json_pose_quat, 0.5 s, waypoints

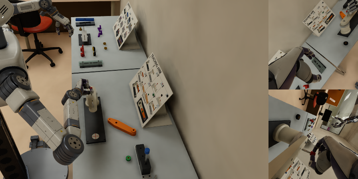R 451 -59 181, 92 15 -36, -16 99 1, 3, tips 18 34 106, 18 58 108, 6 45 64, -10 42 58, -22 41 53. L 421 410 305, 0 0 -100, -82 58 0, 65, tips 15 -7 125, 24 -87 126, 7 -87 126, -10 -41 66, -22 -39 60. Base. Camera 146 -1116 1119, 37 66 -65, 90 -44 6
{"right": {"position": [0.451, -0.059, 0.181], "rotation": [0.564, -0.065, 0.822, 0.048], "gripper": 0.003, "thumb": [0.018, 0.034, 0.106], "index": [0.018, 0.058, 0.108], "middle": [0.006, 0.045, 0.064], "ring": [-0.010, 0.042, 0.058], "little": [-0.022, 0.041, 0.053]}, "left": {"position": [0.421, 0.410, 0.305], "rotation": [0.001, 0.461, -0.887, 0.001], "gripper": 0.065, "thumb": [0.015, -0.007, 0.125], "index": [0.024, -0.087, 0.126], "middle": [0.007, -0.087, 0.126], "ring": [-0.010, -0.041, 0.066], "little": [-0.022, -0.039, 0.060]}, "base": [0.000, 0.000, 0.000]}

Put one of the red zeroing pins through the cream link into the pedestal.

{"right": {"position": [0.451, -0.060, 0.178], "rotation": [0.563, -0.066, 0.823, 0.046], "gripper": 0.000, "thumb": [0.017, 0.035, 0.105], "index": [0.019, 0.053, 0.106], "ring": [-0.011, 0.042, 0.057], "little": [-0.021, 0.041, 0.053]}, "left": {"middle": [0.007, -0.087, 0.125], "ring": [-0.010, -0.041, 0.065], "little": [-0.021, -0.039, 0.059]}}
